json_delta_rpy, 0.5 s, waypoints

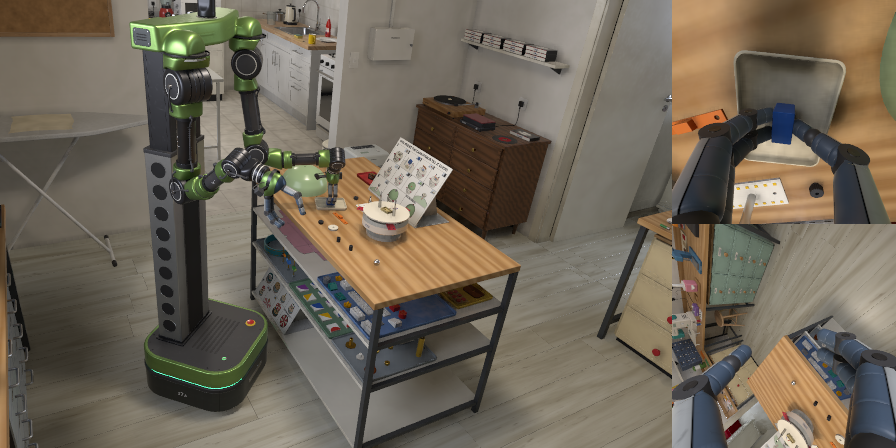R 505 -361 325, 62 -12 -78, -78 -1 -62, 72, tips 0 -45 145, 12 44 147, -12 44 147. L 417 416 32, 2 -3 -100, -42 91 -4, 16, tips 0 16 143, 12 -17 146, -12 -17 146. Base. Camera 1010 -1755 1093, -22 86 -47, 95 29 9

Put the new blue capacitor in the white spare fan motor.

{"right": {"position": {"x": 0.0, "y": 0.0, "z": -0.2}, "grip": 0.58, "thumb": {"thumb_x": 0.0, "thumb_y": 0.0, "thumb_z": 0.1}, "index": {"index_x": 0.0, "index_y": 0.1, "index_z": 0.0}, "middle": {"middle_x": 0.0, "middle_y": 0.4, "middle_z": 0.0}}, "left": {"position": {"x": 13.1, "y": -6.4, "z": 31.1}, "rotation": {"roll": 0.0, "pitch": 0.0, "yaw": -3.0}, "grip": 0.01, "thumb": {"thumb_x": 0.0, "thumb_y": -27.7, "thumb_z": -15.8}, "index": {"index_x": 0.0, "index_y": 26.0, "index_z": -12.0}, "middle": {"middle_x": 0.0, "middle_y": 26.0, "middle_z": -12.0}}, "base": {"forward": -0.1, "left": -0.1, "turn_left": 0.0}}
